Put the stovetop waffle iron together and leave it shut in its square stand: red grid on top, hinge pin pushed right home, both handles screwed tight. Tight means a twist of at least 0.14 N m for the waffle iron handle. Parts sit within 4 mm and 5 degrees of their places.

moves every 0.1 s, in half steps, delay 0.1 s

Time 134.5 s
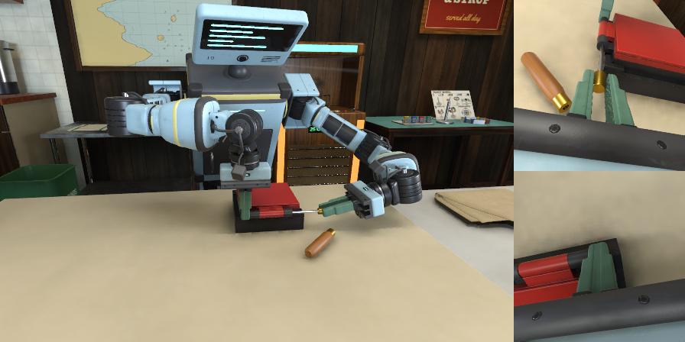C519 R492581405500600500401500488000e419524431 L538578411404525489488500599014e600562494

L494500500
hold
L500500500
hold
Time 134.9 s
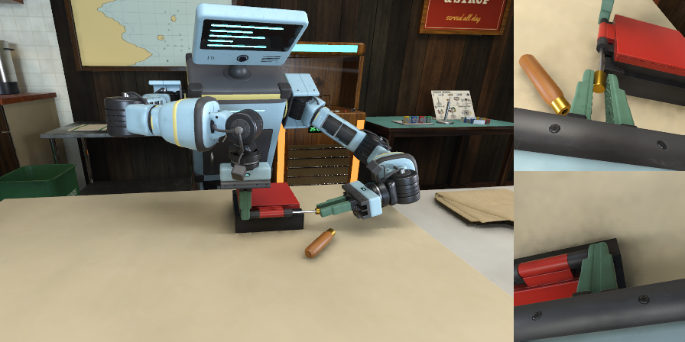C519 R492581405500600500401500488000e419524431 L537578411404525489488500599014e599562494

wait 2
L499500499
L497500500
L496500501
L494500500
L493500498
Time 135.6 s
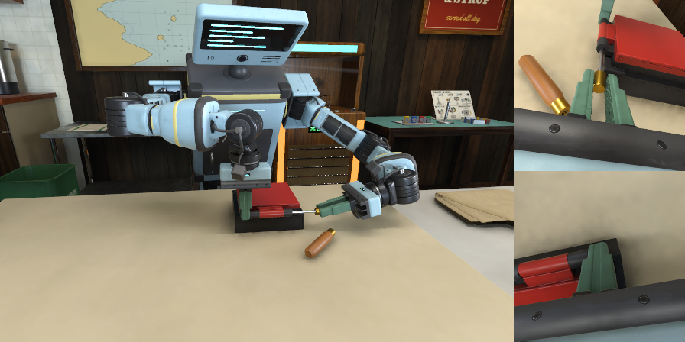C519 R492581405500600500401500488000e419524431 L536578411404525489488500599014e599562494

L492498499
L492498499
L489498499
L489500499
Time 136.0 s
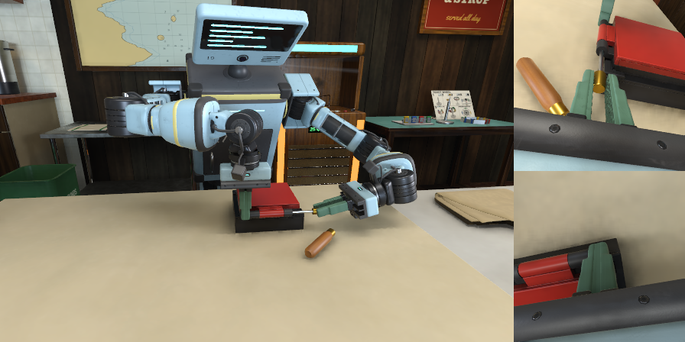C519 R492581405500600500401500488000e419524431 L535578411404526489488500599014e599562493

L489500499
L489502499
L489502499
L490500498
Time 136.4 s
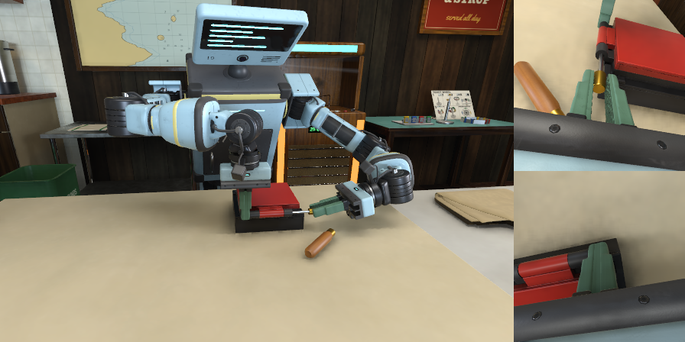C519 R492581405500600500401500488000e419524431 L532578410404525489488500599014e598562493

L487500498
L487500498
L489498499
L490498501
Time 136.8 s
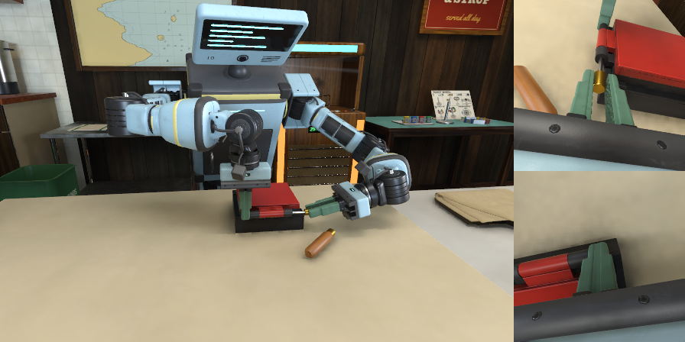C519 R492580405500600500401500488000e419524431 L529579410404525489488500599014e597563492

L489500499
L489500499
L486500499
R500500500 L482500500
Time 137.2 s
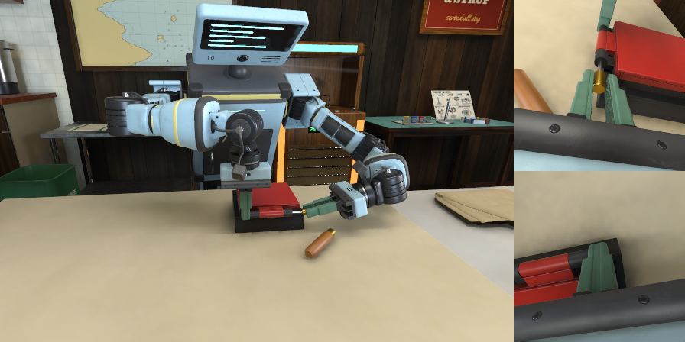C519 R492580405499600500401500488000e419524431 L528578410404526489488500599014e597563492

R500500500 L500500500
hold
hold
R500500500 L500500500
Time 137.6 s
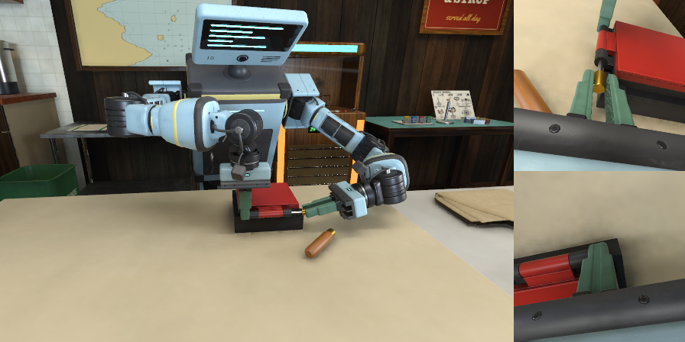C519 R492581405499600500401499488000e419524431 L528578410404526489488500599014e597563492

hold
hold
L500500500500500500515
L500500500500500500504
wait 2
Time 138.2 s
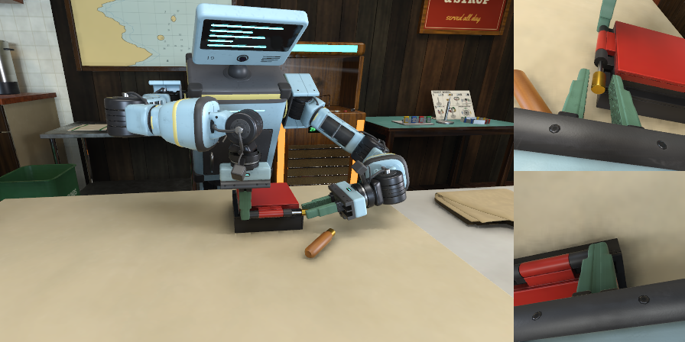C519 R492581405500600500401500488000e419524431 L528578410404525489488500599018e597563492

hold
L501496501
L501494501
hold
hold
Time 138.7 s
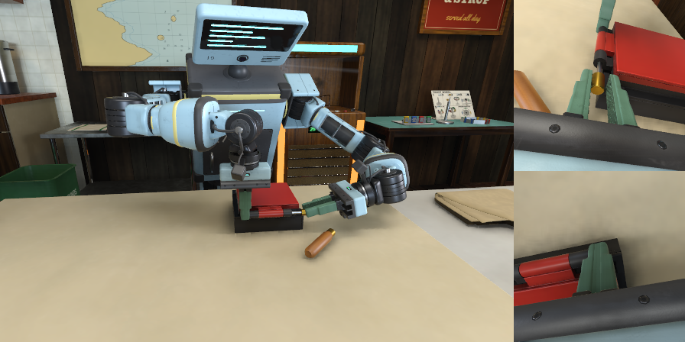C519 R492581405500600500401500488000e419524431 L528578410404525489488500599018e597563492

L500500500500500500481
hold
hold
hold
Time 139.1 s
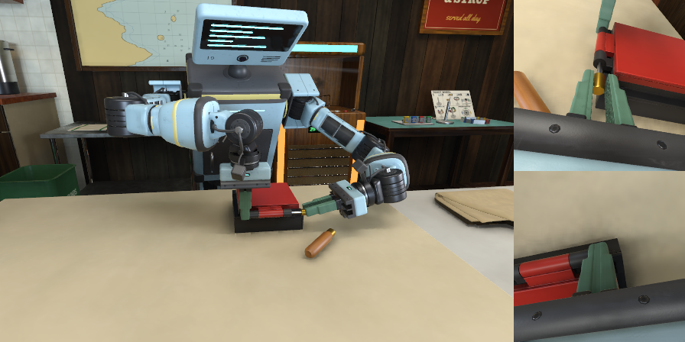C519 R492581405500600500401500488000e419524431 L528578410404525489488500599014e597563492

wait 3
L499500499
hold
L497500500
L497500500
L494500500
L494500500
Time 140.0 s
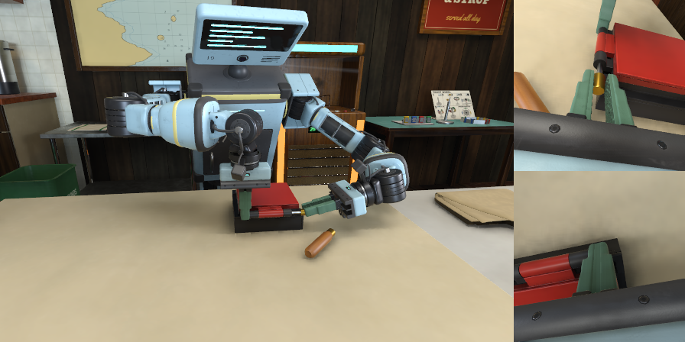C519 R492581405500600500401500488000e419524431 L527578410404525489488500599014e597563492

L494500500
L493500498
L493500498
L494500500
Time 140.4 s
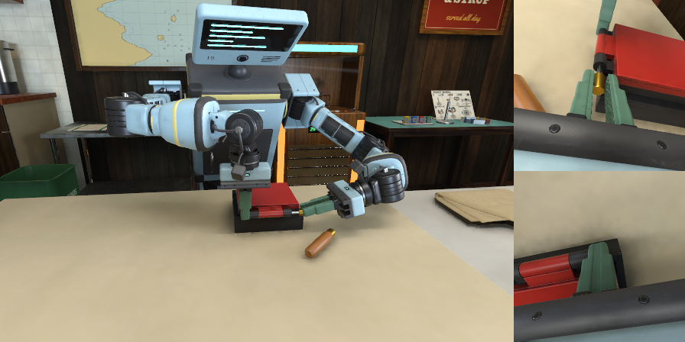C519 R492581405500600500401500488000e419524431 L526578410404525489488500599014e596563491

L493500501
L493502501
L493502501
L490500501
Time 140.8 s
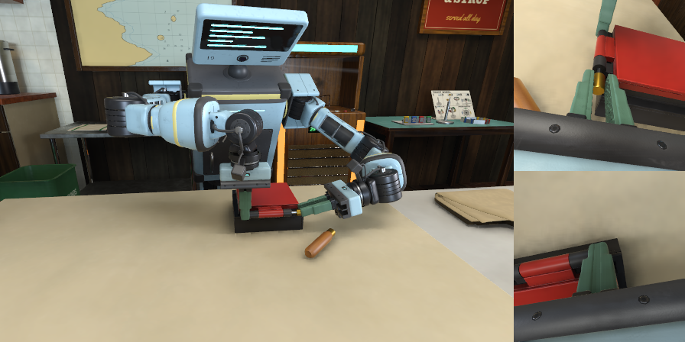C519 R492581405500600500401500488000e419524431 L525577410404525489488500599014e596563491

L490500501
L492500499
L492500499
L492502499
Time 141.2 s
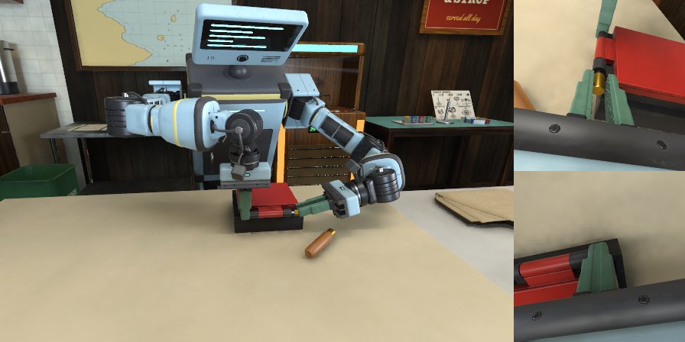C519 R492581405500600500401500488000e419524431 L523577410404526489488500599014e596563491

L494502500
L494502500
L493502498
L492502499
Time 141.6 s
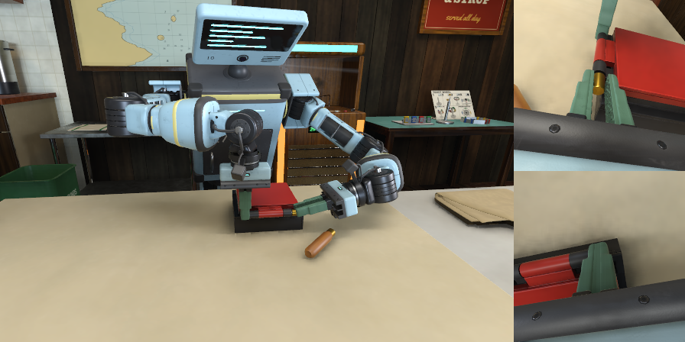C519 R492581405499600500401500488000e419524431 L522577409404525489488500599014e595564490

L493502498
L492502499
L490502498
hold
hold
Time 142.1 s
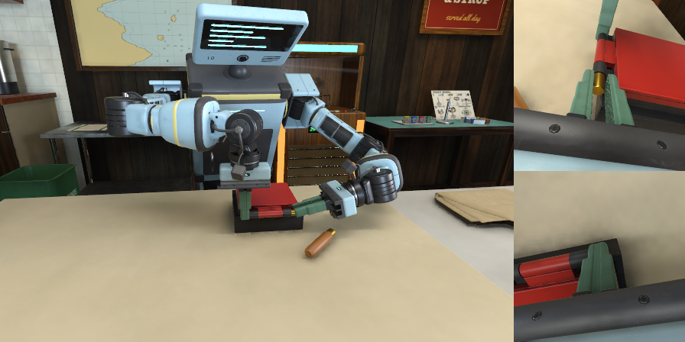C519 R491580405499600500401499488000e419524431 L521577409404526489488500599014e595564490

L492500499
hold
hold
L489500499501500501500
hold
L486500499
hold
L484500500
L484500500
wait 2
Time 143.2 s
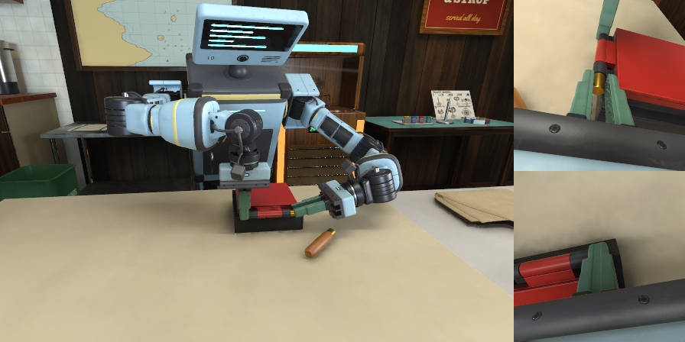C519 R491580405499600500401499489000e419524431 L521577409404526489488500599014e594563489

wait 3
L487500501
L490500501
L494500500
L499500501
L501500501
L504500502
hold
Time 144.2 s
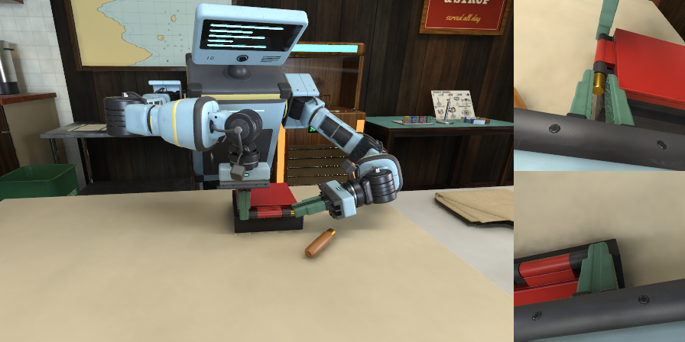C519 R491581405499600500401499488000e419524431 L521577409404525489488500599014e594564490

hold
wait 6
L503498500
hold
L503498500
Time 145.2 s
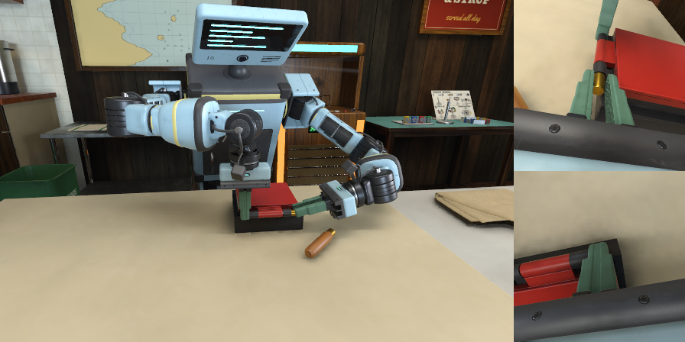C519 R491580405499600500401499488000e419524431 L522577409404525489488500599014e595564490

L503500500
hold
hold
hold
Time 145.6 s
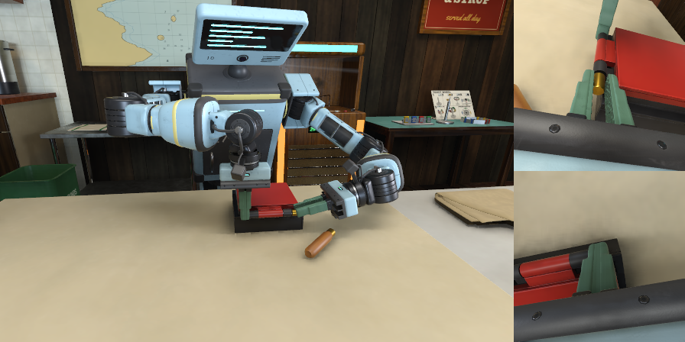C519 R492580405499600500401499488000e419524431 L522577409404525489488500599014e595564490

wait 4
L499500501
L496500501
L494500500
R503500500 L493500498
R504500502 L492502499
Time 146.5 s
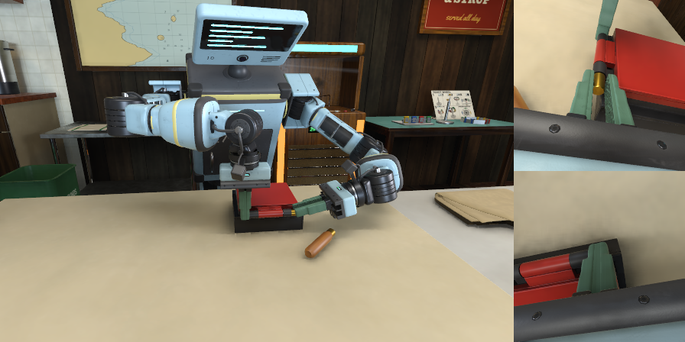C519 R492580405499600500401499488000e419524431 L521577409404525489488500599014e595564490

R507500502 L489502499
R508500501 L483502499
L480502499
L477502499
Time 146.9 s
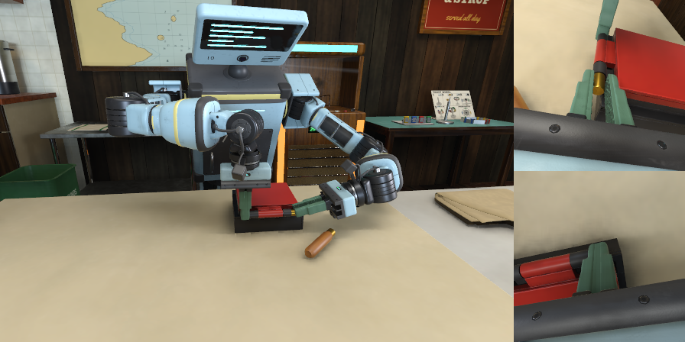C519 R492580405498600500401499489000e420524431 L521577409404526489488500599014e595564490

R511500501 L475500498
L472500498
R514500501 L470500500
hold
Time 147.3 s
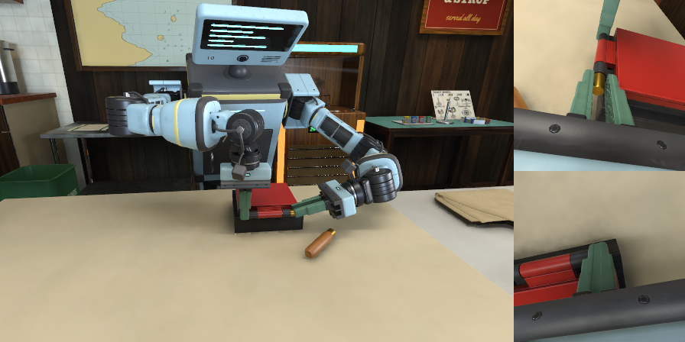C519 R491580405498600500401498489000e420524431 L521577409404526488488500599014e594563489

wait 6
R514502501 L477500501
R511502501 L483502502
R508502501 L486502502
R506502500 L490500501
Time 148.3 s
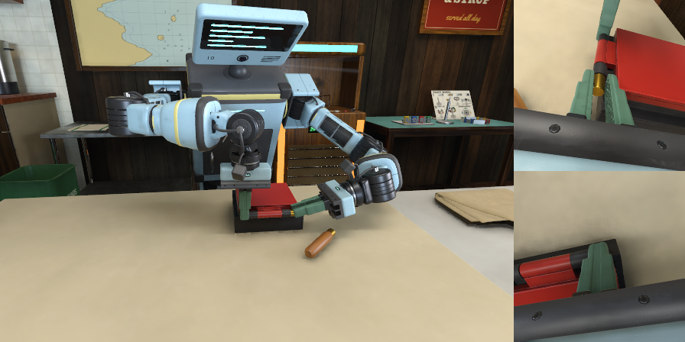C519 R491580405498600500401498489000e420524431 L520577409404526488488500599014e594563489

R503502500 L494500502
R501502501 L497500503499502501515
L499500501499502501504
hold
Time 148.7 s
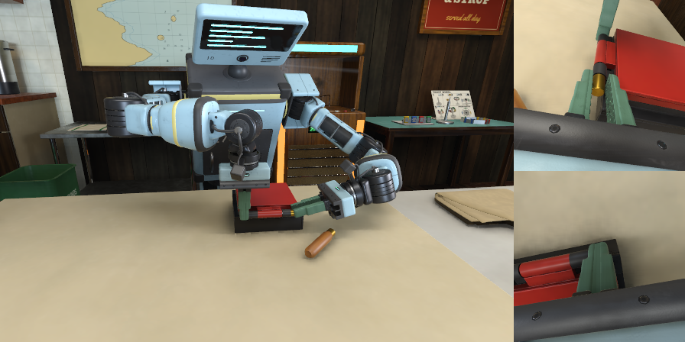C519 R491581405499600500401499488000e419524431 L521577409404526488488500599023e594564489

hold
R500500500
hold
hold
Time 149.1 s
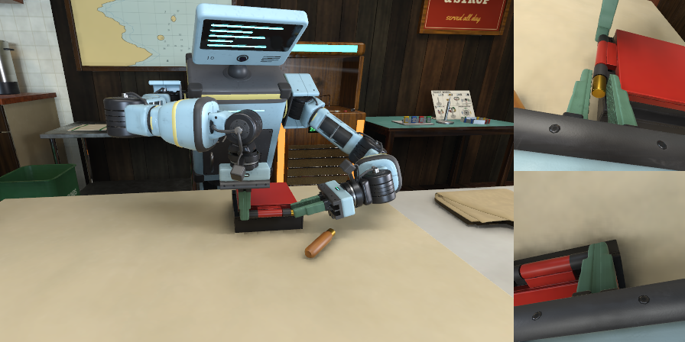C519 R491581405499600500401500488000e419524431 L520577409404525489489500599018e594564489

hold
hold
R500498500 L503498500
R500494500 L505494503
R496488498 L511488503
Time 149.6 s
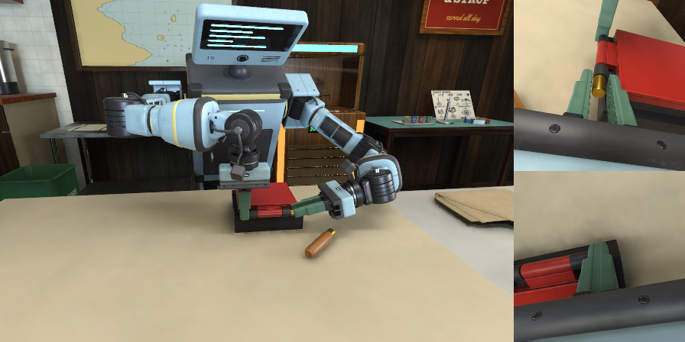C519 R491580405500600500401500488000e419524431 L521577409404525489489500599018e594564489

R495484497 L515482502
R496478496 L521474503
R497474497500500500514 L527470503500500500507
R499470499500500500508 L531466505
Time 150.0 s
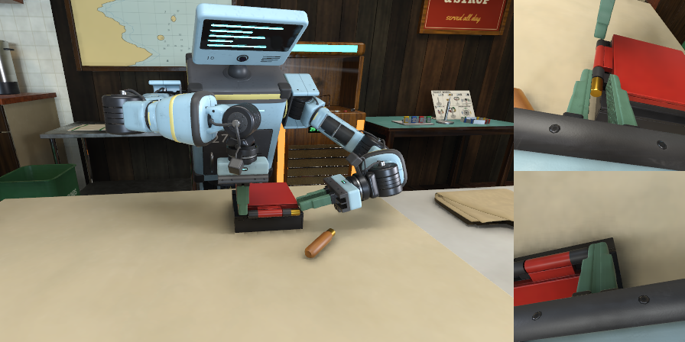C519 R490576405500600500401500488000e418522431 L525572410404525489489500599018e596562490

R500466497500500500515 L532462503500500500518
R503468495 L531464502
R506474495500500500520 L528468502500500500505
R506478495 L523472501
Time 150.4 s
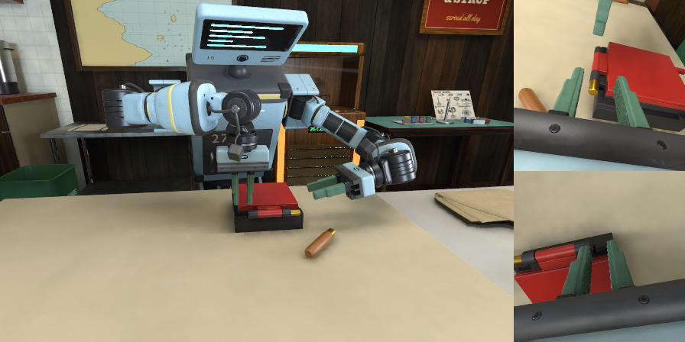C519 R491569404500600500401500489026e419519431 L532565411404525489489500599041e600558492

R504480496500500500503 L517476501
R503486497 L511484501
R501494499 L507492499
R501498499
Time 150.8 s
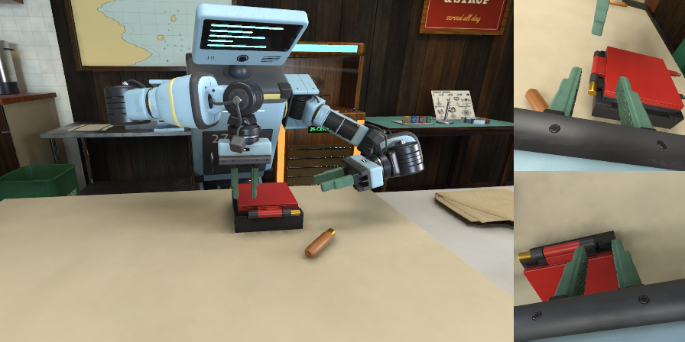C519 R492566403500600500401500488030e420517431 L535560411404525489489500599041e601556492

L500500500500500500503
L500500500
hold
hold
hold
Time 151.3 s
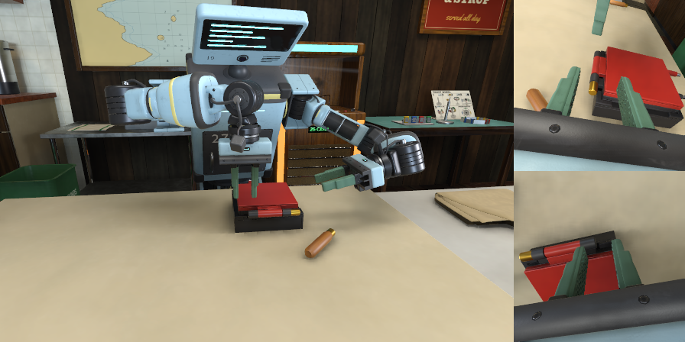C519 R492565403500600500401500488030e420517431 L535560411404525489488500599044e601556492

R497500500
B500500501
R496500498 B499500503
R495500497500502500500 B499499504
R492500497e493490501 B498499505
